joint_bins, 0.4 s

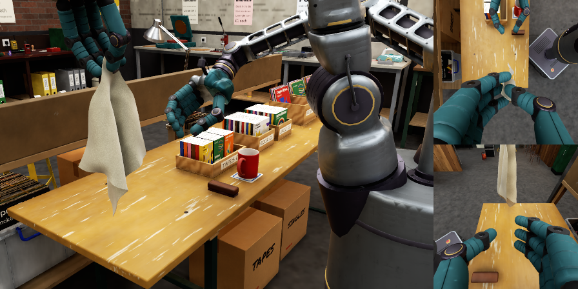R joints -17 69 32 74 10 59 -10, 468 475 244, -57 59 -57, 71 70 1, 46, tips 0 -39 232, 37 35 235, 0 36 235, -37 35 234. L joints 78 -7 12 94 8 80 -24, 279 685 471, 18 -18 -97, -71 -70 -1, 0, tips 0 11 231, 37 2 232, 0 -16 237, -37 -3 232. Torso joints 42. Camera -665 612 580, 92 -19 -33, -20 -98 1

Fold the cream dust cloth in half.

128 128 128 128 128 128 128 58 128 128 128 128 128 128 128 128 128 128 128 128 128 128 128 128 128 128 128 0 128 128 128 128 128 128 128 128 128 128 128 128 128
